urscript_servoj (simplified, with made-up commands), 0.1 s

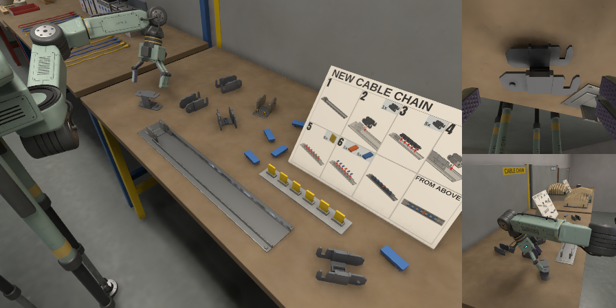R joints -71 108 93 85 -129 -113 137, 612 208 82, -47 -23 -85, 43 -90 0, 120. Torso joints 610. Base. Camera 187 -777 643, 47 57 -67, 75 -66 -4
servoj([-1.2410, 1.8787, 1.6157, 1.4825, -2.2476, -1.9786, 2.3885])
rq_move(0)
set_torso([0.610])
set_base([0.000, 0.000, 0.0000])

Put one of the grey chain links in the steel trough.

servoj([-1.2707, 1.8559, 1.6224, 1.5515, -2.2341, -1.9383, 2.3631])
